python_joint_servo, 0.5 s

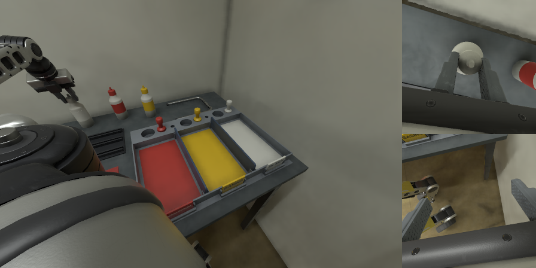R joints 84 67 -58 123 109 -81 -10, 379 -172 1054, 20 51 -84, 93 -36 0, 110. L joints 83 115 -79 60 84 -74 17, 123 819 966, 13 36 -93, 94 -33 0, 28. Torso joints 359. Base. Head 42 42. Camera 102 56 1239, 55 50 -67, 67 -74 0
right.servo_j([1.468, 1.173, -1.010, 2.146, 1.906, -1.409, -0.175])
right.gripper.move(0.110)
left.servo_j([1.443, 2.001, -1.370, 1.048, 1.468, -1.296, 0.296])
left.gripper.move(0.028)
torso.move(0.359)
base.move(0.000, 0.000, 0.000)
head.move(0.733, 0.733)

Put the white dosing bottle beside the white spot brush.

right.servo_j([1.470, 1.172, -1.009, 2.145, 1.908, -1.411, -0.174])
left.servo_j([1.426, 2.059, -1.225, 1.201, 1.432, -1.429, 0.339])
left.gripper.move(0.019)
torso.move(0.358)
